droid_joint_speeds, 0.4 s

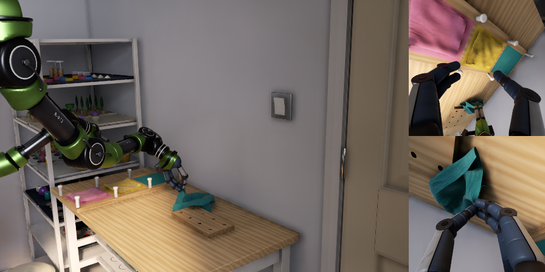R joints -29 35 56 -57 -84 -81, 697 -31 852, 31 -15 -94, -42 87 -27, 0, tips 0 -6 147, 12 5 147, -12 5 148. L joints -7 -13 134 -27 -64 -149, 492 234 951, 38 8 -92, 84 39 38, 60, tips 0 39 145, 12 -38 147, -12 -37 147. Torso joints 619. Base. Camera -136 -1302 1383, 59 78 -21, 80 -61 -3

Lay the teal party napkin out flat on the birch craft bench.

[0.00, -0.04, 0.14, 0.01, -0.06, -0.08, 1.00, 0.000, 0.000, 0.000, 0.000, 0.000, 0.000, 0.000, 0.000, 0.000, 0.00, 0.00, 0.00, 0.00, 0.00, 0.00, 0.52, 0.000, 0.000, 0.000, 0.000, 0.000, 0.000, 0.000, 0.000, 0.000, 0.000, 0.000, 0.000, 0.000]
